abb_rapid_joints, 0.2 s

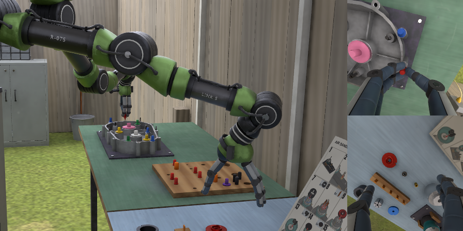R joints 3 72 3 11 -114 18, 706 -236 134, 0 -1 -100, 94 -34 0, 126, tips 0 -75 146, 12 74 147, -12 74 147. L joints 77 42 58 -25 -74 -136, 200 875 99, 3 -7 -100, -49 87 -7, 0, tips 0 8 145, 12 -8 146, -12 -8 147. Torso joints 655. Base. Camera 668 -1392 567, -10 97 -20, 99 11 3
T_ROB_R: MoveAbsJ [3.3,72.3,3.5,11.3,-114.1,17.7], vmax, fine, tool0;
T_ROB_R: g_MoveTo 126.1;
T_ROB_R: Set_thumb [0.0,-74.9,145.6];
T_ROB_R: Set_index [11.5,73.6,146.7];
T_ROB_R: Set_middle [-11.5,73.6,146.7];
T_ROB_L: MoveAbsJ [76.5,42.2,58.0,-24.6,-74.1,-136.2], vmax, fine, tool0;
T_ROB_L: g_MoveTo 0.0;
T_ROB_L: Set_thumb [0.0,7.8,145.0];
T_ROB_L: Set_index [11.5,-7.7,146.1];
T_ROB_L: Set_middle [-11.5,-8.3,146.9];
Set_torso [655.0];
Set_base [0.0,0.0,0.0];

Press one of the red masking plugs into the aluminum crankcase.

T_ROB_R: MoveAbsJ [3.3,72.3,3.6,11.3,-114.2,17.7], vmax, fine, tool0;
T_ROB_L: MoveAbsJ [76.1,41.2,59.3,-26.0,-73.5,-135.7], vmax, fine, tool0;
T_ROB_L: g_MoveTo 0.2;
T_ROB_L: Set_thumb [0.0,4.5,143.3];
T_ROB_L: Set_index [11.5,-5.6,145.2];
T_ROB_L: Set_middle [-11.5,-4.2,145.1];
